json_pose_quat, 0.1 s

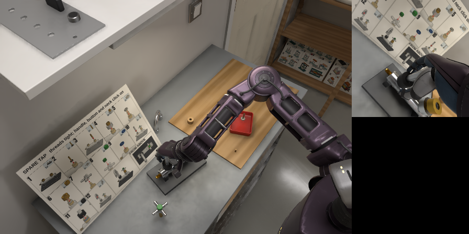R 515 25 96, -1 0 -100, 100 1 -1, 43, tips 12 12 104, 20 67 105, 5 67 105, -8 33 53, -18 32 47. Base. Camera 193 365 965, 39 -47 -79, -78 -63 -1
{"arm": {"position": [0.515, 0.025, 0.096], "rotation": [0.004, -0.703, -0.711, 0.002], "gripper": 0.043, "thumb": [0.012, 0.012, 0.104], "index": [0.020, 0.067, 0.105], "middle": [0.005, 0.067, 0.105], "ring": [-0.008, 0.033, 0.053], "little": [-0.018, 0.032, 0.047]}, "base": [0.000, 0.000, 0.000]}

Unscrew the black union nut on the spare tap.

{"arm": {"position": [0.515, 0.025, 0.095], "rotation": [0.001, -0.836, -0.549, 0.002], "gripper": 0.042, "index": [0.020, 0.066, 0.105], "middle": [0.005, 0.066, 0.105], "ring": [-0.008, 0.033, 0.054], "little": [-0.018, 0.032, 0.048]}}
